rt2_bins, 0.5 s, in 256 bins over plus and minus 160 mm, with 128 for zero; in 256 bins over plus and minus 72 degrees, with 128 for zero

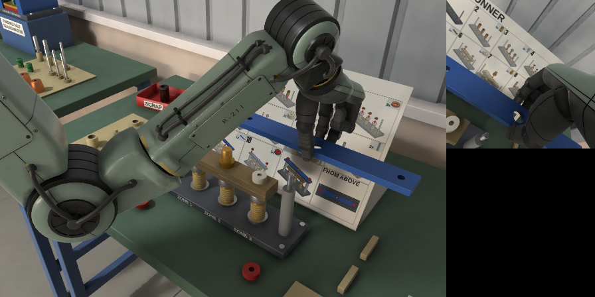R 617 128 217, 2 0 -100, 80 60 1, 37, tips 20 25 149, 31 81 150, 10 82 149, -14 51 67. Base. Camera 341 -407 597, 16 81 -56, 98 -20 -1

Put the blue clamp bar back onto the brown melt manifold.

0 55 188 125 128 128 128 205 128 128 128 128 128 128 128 128 128 128 128 128 128 128 128
